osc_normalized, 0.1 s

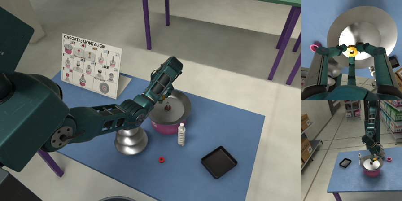R 597 -74 889, -1 -1 -100, -24 -97 1, 26, tips 0 -22 150, 19 11 150, -18 10 150. Camera -120 -413 1781, 57 32 -75, 42 -91 -7

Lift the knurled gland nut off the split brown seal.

[0.000, 0.002, -0.080, 0.000, 0.000, 0.000, 0.85, 0.000, 0.000, 0.000, 0.000, 0.000, 0.000, 0.000, 0.000, 0.000]
